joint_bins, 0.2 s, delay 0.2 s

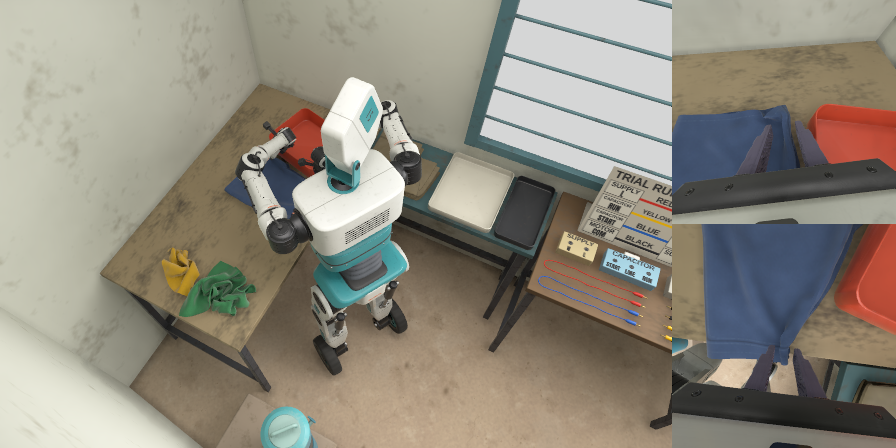R joints 79 25 -99 118 74 -83 65, 329 -57 866, 0 1 -100, 49 -87 0, 34. L joints 89 -4 -122 57 -114 60 108, 668 34 875, 57 18 -80, 46 -88 13, 42. Torso joints 403. Base. Camera -740 469 2596, 46 -24 -85, -53 -85 -4

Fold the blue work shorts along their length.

131 133 131 133 132 126 128 112 138 142 134 149 137 134 123 120 128 128 128 128
